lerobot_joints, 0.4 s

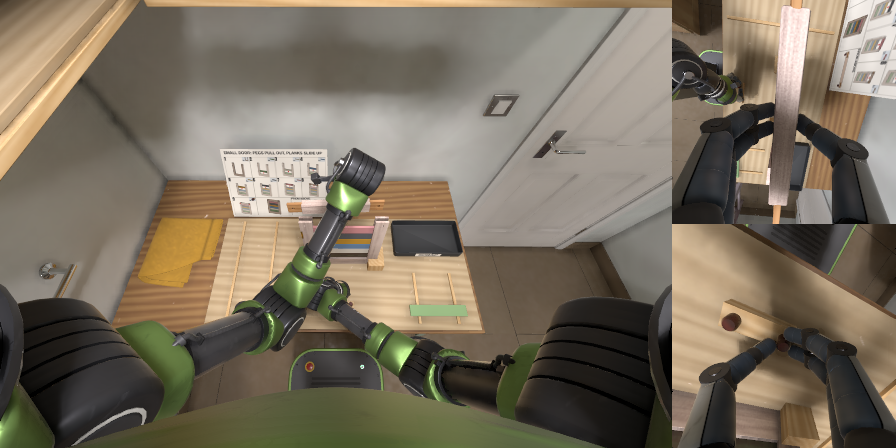R joints -51 0 73 -33 -88 -63, 333 5 55, -4 6 -100, -50 87 7, 10, tips 0 -18 144, 12 8 146, -12 11 146. L joints -36 19 108 -32 -98 -159, 517 -1 412, -1 21 -98, 100 3 0, 17, tips 0 18 145, 12 -16 146, -12 -16 146. Torso joints 834. Base. Head 0 60. Camera 100 -1 1042, 49 0 -87, 0 -100 0
{"right_j1.pos": -50.6, "right_j2.pos": 0.0, "right_j3.pos": 72.8, "right_j4.pos": -33.3, "right_j5.pos": -87.6, "right_j6.pos": -63.4, "right_grip.pos": 8, "right_thumb_x.pos": 0.0, "right_thumb_y.pos": -17.6, "right_thumb_z.pos": 144.3, "right_index_x.pos": 11.5, "right_index_y.pos": 8.4, "right_index_z.pos": 145.9, "right_middle_x.pos": -11.5, "right_middle_y.pos": 10.8, "right_middle_z.pos": 146.2, "left_j1.pos": -36.3, "left_j2.pos": 19.2, "left_j3.pos": 108.2, "left_j4.pos": -31.5, "left_j5.pos": -97.6, "left_j6.pos": -159.1, "left_grip.pos": 13, "left_thumb_x.pos": 0.0, "left_thumb_y.pos": 17.8, "left_thumb_z.pos": 144.8, "left_index_x.pos": 11.5, "left_index_y.pos": -16.2, "left_index_z.pos": 145.6, "left_middle_x.pos": -11.5, "left_middle_y.pos": -16.1, "left_middle_z.pos": 145.5, "t1.pos": 833.5, "forward.pos": 0.0, "left.pos": 0.0, "turn_left.pos": 0.0, "pan.pos": 0.0, "tilt.pos": 60.3}

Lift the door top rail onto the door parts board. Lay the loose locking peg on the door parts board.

{"right_j1.pos": -46.3, "right_j2.pos": -3.5, "right_j3.pos": 82.4, "right_j4.pos": -32.4, "right_j5.pos": -88.8, "right_j6.pos": -72.6, "right_grip.pos": 14, "right_thumb_x.pos": 0.0, "right_thumb_y.pos": -17.6, "right_thumb_z.pos": 144.3, "right_index_x.pos": 11.5, "right_index_y.pos": 16.6, "right_index_z.pos": 145.8, "right_middle_x.pos": -11.5, "right_middle_y.pos": 16.7, "right_middle_z.pos": 146.1, "left_j1.pos": -20.4, "left_j2.pos": 16.8, "left_j3.pos": 112.6, "left_j4.pos": -28.2, "left_j5.pos": -98.4, "left_j6.pos": -163.9, "left_grip.pos": 2, "left_thumb_x.pos": 0.0, "left_thumb_y.pos": 5.7, "left_thumb_z.pos": 140.6, "left_index_x.pos": 11.5, "left_index_y.pos": -6.6, "left_index_z.pos": 141.8, "left_middle_x.pos": -11.5, "left_middle_y.pos": -6.5, "left_middle_z.pos": 141.8, "t1.pos": 833.6, "forward.pos": 0.0, "left.pos": 0.1, "turn_left.pos": 0.0, "pan.pos": 0.1, "tilt.pos": 60.3}
